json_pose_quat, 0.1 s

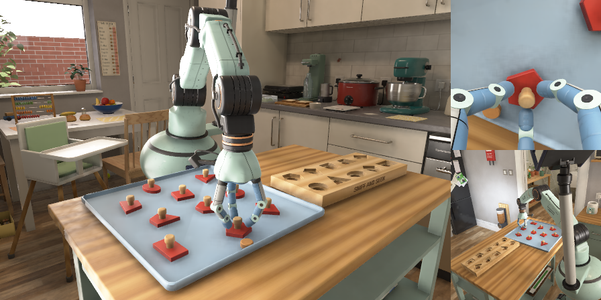R 564 -252 916, 0 0 -100, -7 100 0, 31, tips 0 -24 146, 20 11 147, -21 12 147. Base. Camera 1022 -637 1224, -76 59 -26, 61 79 0
{"arm": {"position": [0.564, -0.252, 0.916], "rotation": [0.001, 0.036, -0.999, 0.000], "gripper": 0.031, "thumb": [0.000, -0.024, 0.146], "index": [0.020, 0.011, 0.147], "middle": [-0.021, 0.012, 0.147]}, "base": [0.000, 0.000, 0.000]}

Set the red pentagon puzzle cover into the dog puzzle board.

{"arm": {"gripper": 0.022, "thumb": [0.000, -0.020, 0.146], "index": [0.016, 0.009, 0.146], "middle": [-0.017, 0.010, 0.147]}}
